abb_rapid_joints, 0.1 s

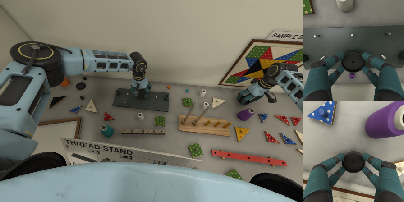R joints 58 54 -65 50 77 -77 -114, 524 -502 40, 0 0 -100, -30 95 0, 40, tips 19 -28 131, 19 28 131, -19 29 131, -19 -28 131. L joints 88 22 -114 79 -87 65 143, 511 98 54, 0 0 -100, 7 100 0, 39, tips 19 27 131, 19 -29 131, -19 -30 131, -19 28 131. Torso joints 735. Base. Head 5 59. Camera 122 4 619, 51 5 -86, 9 -100 0
T_ROB_R: MoveAbsJ [58.1,53.9,-65.1,50.2,77.1,-77.0,-114.0], vmax, fine, tool0;
T_ROB_R: g_MoveTo 39.7;
T_ROB_R: Set_thumb [19.0,-27.8,130.8];
T_ROB_R: Set_index [18.6,28.1,130.9];
T_ROB_R: Set_middle [-18.6,29.1,130.9];
T_ROB_R: Set_ring [-18.6,-28.0,130.9];
T_ROB_L: MoveAbsJ [87.6,22.2,-113.8,79.1,-87.5,65.2,142.6], vmax, fine, tool0;
T_ROB_L: g_MoveTo 39.4;
T_ROB_L: Set_thumb [18.9,27.1,130.6];
T_ROB_L: Set_index [18.6,-28.5,130.8];
T_ROB_L: Set_middle [-18.6,-29.5,130.8];
T_ROB_L: Set_ring [-18.6,28.4,131.1];
Set_torso [735.0];
Set_base [0.0,0.0,0.0];
Set_head [4.9,58.9];

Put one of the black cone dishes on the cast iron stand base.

T_ROB_R: g_MoveTo 24.9;
T_ROB_R: Set_thumb [18.7,-18.1,128.8];
T_ROB_R: Set_index [18.6,12.4,127.1];
T_ROB_R: Set_middle [-18.6,12.8,127.1];
T_ROB_R: Set_ring [-18.6,-12.0,127.1];
T_ROB_L: MoveAbsJ [86.9,21.8,-114.0,78.4,-87.9,64.5,142.6], vmax, fine, tool0;
T_ROB_L: g_MoveTo 24.6;
T_ROB_L: Set_thumb [18.6,17.4,128.3];
T_ROB_L: Set_index [18.6,-11.9,126.4];
T_ROB_L: Set_middle [-18.6,-12.0,126.4];
T_ROB_L: Set_ring [-18.6,11.4,126.6];
Set_base [-0.1,0.0,0.0];
